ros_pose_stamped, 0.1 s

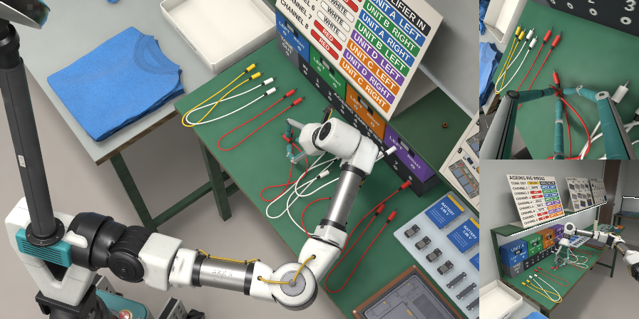R 588 -449 19, 29 49 -82, -42 -71 -57, 21, tips 0 -17 199, 14 9 199, -14 8 200. Base. Camera -341 -785 1829, 41 22 -89, 33 -94 -9
pose: {position: {x: 0.5876, y: -0.4487, z: 0.0187}, orientation: {x: -0.920, y: 0.252, z: -0.079, w: 0.289}}
gripper: {position: 0.0206}
thumb: {thumb_x: 0.0000, thumb_y: -0.0166, thumb_z: 0.1990}
index: {index_x: 0.0144, index_y: 0.0086, index_z: 0.1993}
middle: {middle_x: -0.0144, middle_y: 0.0084, middle_z: 0.1995}
base: {forward: 0.0000, left: 0.0000, turn_left: 0.000}

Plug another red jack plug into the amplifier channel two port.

pose: {position: {x: 0.5869, y: -0.4480, z: 0.0180}, orientation: {x: -0.920, y: 0.252, z: -0.079, w: 0.289}}
gripper: {position: 0.0212}
thumb: {thumb_x: 0.0000, thumb_y: -0.0168, thumb_z: 0.1990}
index: {index_x: 0.0147, index_y: 0.0089, index_z: 0.1993}
middle: {middle_x: -0.0146, middle_y: 0.0087, middle_z: 0.1995}
